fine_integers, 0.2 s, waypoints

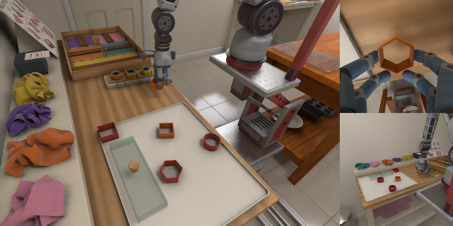R 601 -98 922, 0 0 -100, -24 -97 0, 48, tips 18 -32 146, 18 32 146, -18 17 143, -18 -18 143. Base. Camera 914 527 1359, -37 -65 -67, -88 47 4
60084,-9842,92168,-31149,3791,-66,4797,1842,-3172,14621,1842,3225,14619,-1842,1735,14339,-1842,-1785,14320,0,0,0

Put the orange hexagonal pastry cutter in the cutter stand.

59549,-15237,93321,-31143,3833,1,3392,1842,-2128,14414,1842,1828,14344,-1842,1652,14317,-1842,-1696,14297,-4,-7,-6
